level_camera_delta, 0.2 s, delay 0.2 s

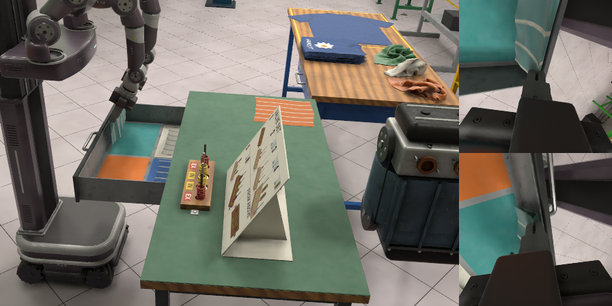R -411 902 1767, -46 89 2, -89 -46 3, 2. L -404 902 1976, -46 89 2, -89 -46 3, 2. Base. Camera 1732, 3 51 86, 100 -6 0

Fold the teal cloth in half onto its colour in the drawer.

R510528500500500502498 L513528497500500502498 B500500500
